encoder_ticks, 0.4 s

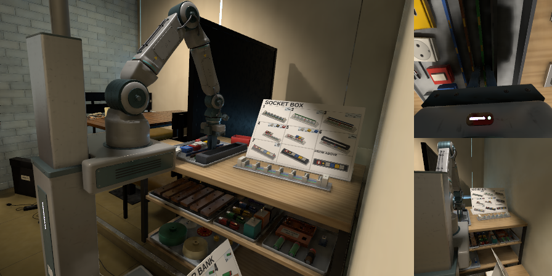R joints 0 34 -9 126 14 21 -23, 455 -51 27, 0 0 -100, 4 -100 0, 12. Torso joints 597. Base. Camera -367 -729 323, 74 64 -22, 66 -75 5
2044,2430,1946,3483,2204,2289,1792,12,597,0,0,2048

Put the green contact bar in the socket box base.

2047,2432,1948,3483,2205,2286,1790,12,597,0,0,2048
